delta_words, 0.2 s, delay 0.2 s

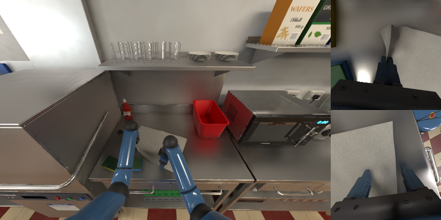R -9 687 390, -16 98 9, -38 2 -92, 68. L -234 672 505, -16 98 15, 36 -8 93, 3. Camera 714, 0 58 82, 100 0 0

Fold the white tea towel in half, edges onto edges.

R right 1 down 13 away 1 tipnear 1 close 11 L up 1 near 1 close 3
